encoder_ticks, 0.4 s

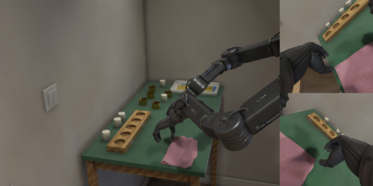R joints 66 31 -91 97 30 -68 79, 557 -81 107, 0 0 -100, 100 -1 0, 36, tips 13 15 104, 18 64 105, 3 64 105, -10 65 102, -23 66 92. L joints 51 33 -71 97 25 -71 63, 563 109 106, 0 0 -100, -100 1 0, 36, tips 12 -15 105, 18 -63 105, 3 -64 106, -10 -65 102, -23 -66 92. Torso joints 865. Base. Camera 272 1240 749, 31 -89 -35, -95 -31 -5
2797,2404,1011,3147,2394,1272,2946,36,13,15,104,18,64,105,3,64,105,-10,65,102,-23,66,92,2629,2425,1246,3146,2338,1241,2764,36,12,-15,105,18,-63,105,3,-64,106,-10,-65,102,-23,-66,92,865,0,0,2048

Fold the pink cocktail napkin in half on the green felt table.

2797,2404,1011,3147,2394,1272,2946,36,13,15,104,18,64,105,3,63,105,-10,65,102,-23,66,92,2607,2401,1236,3157,2350,1205,2781,36,12,-15,105,18,-64,105,3,-64,106,-10,-65,102,-23,-66,92,865,0,0,2048
